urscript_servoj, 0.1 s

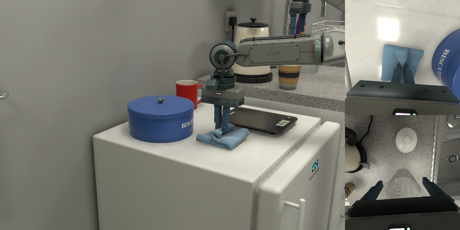R joints 48 0 68 0 -116 0, 724 -239 235, 0 0 -100, 0 -100 0, 110. L joints 40 27 41 20 -85 73, 658 553 38, 0 0 -100, 100 5 0, 9. Torso joints 919. Camera 160 1497 425, 55 -78 -31, -82 -58 -1
servoj([0.8321, -0.0001, 1.1870, -0.0013, -2.0174, -0.0002]) # right
rq_move(0) # right
servoj([0.6975, 0.4648, 0.7202, 0.3487, -1.4776, 1.2725]) # left
rq_move(233) # left
set_torso([0.919])

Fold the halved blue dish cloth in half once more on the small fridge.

servoj([0.7016, 0.4638, 0.7134, 0.3475, -1.4762, 1.2707]) # left
rq_move(143) # left
